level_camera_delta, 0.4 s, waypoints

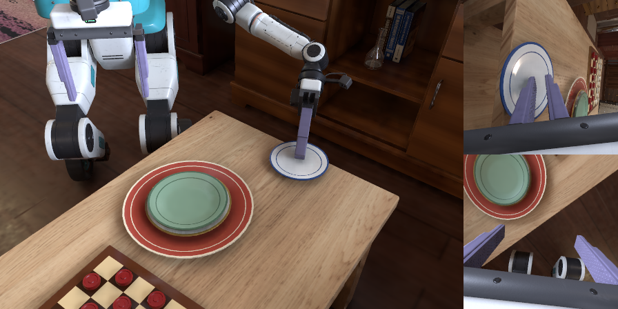R -236 437 697, 0 100 0, -99 0 -11, 128. L 170 654 770, -19 57 -80, -13 -82 -55, 17. Camera 1115, 0 65 76, 100 -1 0

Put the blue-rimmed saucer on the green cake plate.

R500500500 L500504506501500500501
